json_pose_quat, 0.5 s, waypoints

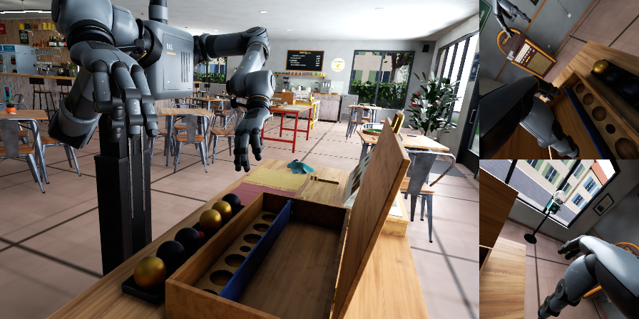R 394 -659 416, 19 -14 -97, 79 -56 24, 96, tips 17 -12 122, 29 105 123, 6 106 124, -13 40 67. L 479 -272 290, 20 -2 -98, 12 99 0, 96, tips 17 10 123, 29 -103 124, 6 -104 125, -13 -40 66. Base. Camera 658 -1013 495, -26 93 -26, 96 29 6
{"right": {"position": [0.394, -0.659, 0.416], "rotation": [0.109, 0.881, 0.457, 0.054], "gripper": 0.096, "thumb": [0.017, -0.012, 0.122], "index": [0.029, 0.105, 0.123], "middle": [0.006, 0.106, 0.124], "ring": [-0.013, 0.040, 0.067]}, "left": {"position": [0.479, -0.272, 0.290], "rotation": [0.103, 0.059, 0.993, -0.006], "gripper": 0.096, "thumb": [0.017, 0.010, 0.123], "index": [0.029, -0.103, 0.124], "middle": [0.006, -0.104, 0.125], "ring": [-0.013, -0.040, 0.066]}, "base": [0.000, 0.000, 0.000]}

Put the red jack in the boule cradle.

{"right": {"position": [0.393, -0.629, 0.398], "rotation": [0.100, 0.886, 0.449, 0.054], "thumb": [0.017, -0.009, 0.123], "index": [0.029, 0.103, 0.124], "middle": [0.006, 0.104, 0.124]}, "left": {"position": [0.468, -0.237, 0.276], "rotation": [0.088, 0.055, 0.995, -0.001], "index": [0.029, -0.102, 0.124], "middle": [0.006, -0.103, 0.124]}}
